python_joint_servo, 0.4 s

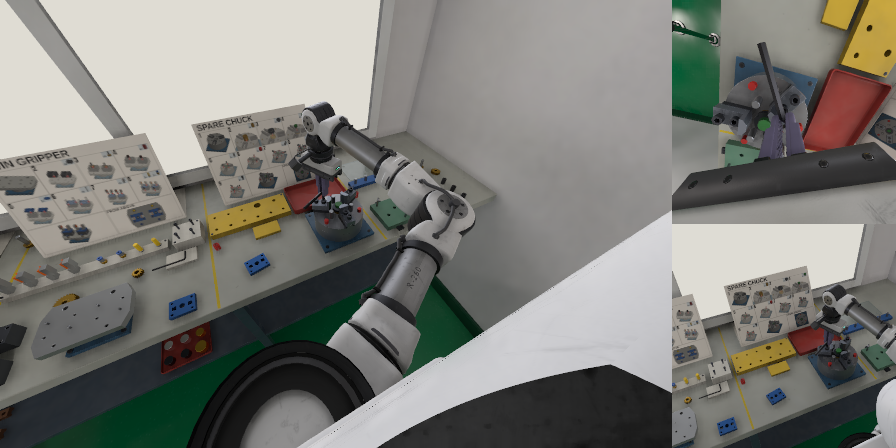R joints 68 90 -80 88 90 -100 -98, 750 -235 1010, 0 0 -100, 88 47 0, 7. Torso joints 682. Base. Head -26 49. Camera 241 -34 1471, 59 -29 -75, -44 -90 0
arm.servo_j([1.193, 1.572, -1.391, 1.540, 1.565, -1.752, -1.711])
arm.gripper.move(0.007)
torso.move(0.682)
base.move(0.000, 0.000, 0.000)
head.move(-0.450, 0.849)

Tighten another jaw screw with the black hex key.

arm.servo_j([1.192, 1.567, -1.385, 1.539, 1.560, -1.757, -2.392])
arm.gripper.move(0.000)
